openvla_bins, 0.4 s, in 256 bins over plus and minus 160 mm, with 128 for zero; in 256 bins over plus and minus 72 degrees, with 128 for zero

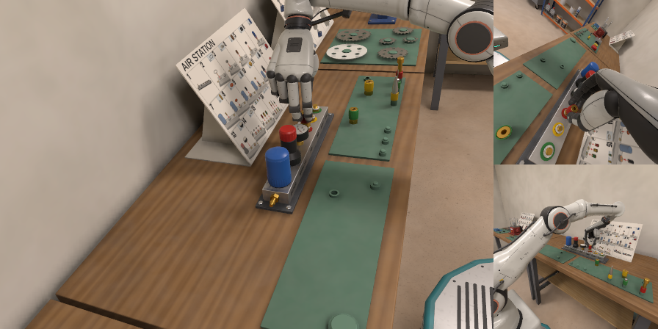R 146 -134 1028, 14 80 58, -29 59 -75, 16, tips 21 48 176, 33 85 178, 9 85 177, -14 58 84, -30 58 76. Base. Camera 598, -13 -80 -58

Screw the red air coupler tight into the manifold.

128 128 128 135 169 158 3 128 126 129 129 129 128 128 130 128 127 130 126 128 129 126 128 128 128
